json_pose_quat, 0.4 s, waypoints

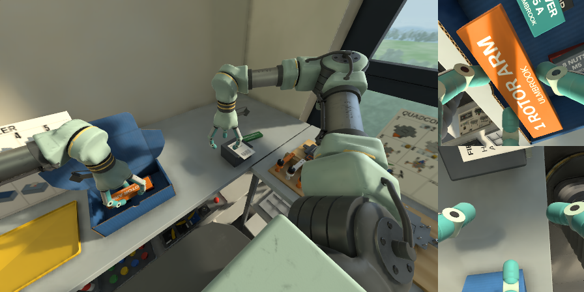R 436 -351 1019, 0 1 -100, -76 65 1, 74, tips 0 -45 147, 39 23 147, -39 22 147. L 482 25 961, 1 -3 -100, 100 3 1, 49, tips 0 35 147, 25 -15 146, -29 -17 146. Base. Head -38 42. Camera 92 -55 1411, 58 -45 -67, -61 -79 0
{"right": {"position": [0.436, -0.351, 1.019], "rotation": [0.002, -0.418, 0.908, 0.005], "gripper": 0.074, "thumb": [0.000, -0.045, 0.147], "index": [0.039, 0.023, 0.147], "middle": [-0.039, 0.022, 0.147]}, "left": {"position": [0.482, 0.025, 0.961], "rotation": [0.015, 0.696, 0.718, -0.007], "gripper": 0.049, "thumb": [0.000, 0.035, 0.147], "index": [0.025, -0.015, 0.146], "middle": [-0.029, -0.017, 0.146]}, "base": [0.000, 0.000, 0.000], "head": [-0.660, 0.733]}

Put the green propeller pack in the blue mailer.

{"right": {"position": [0.473, -0.475, 0.984], "rotation": [0.000, -0.521, 0.853, 0.001], "gripper": 0.075, "thumb": [0.000, -0.046, 0.147]}, "left": {"position": [0.506, 0.119, 0.991], "rotation": [0.158, 0.508, 0.832, -0.159], "gripper": 0.035, "thumb": [0.000, 0.028, 0.145], "index": [0.020, -0.012, 0.145], "middle": [-0.024, -0.014, 0.145]}, "head": [-0.658, 0.733]}
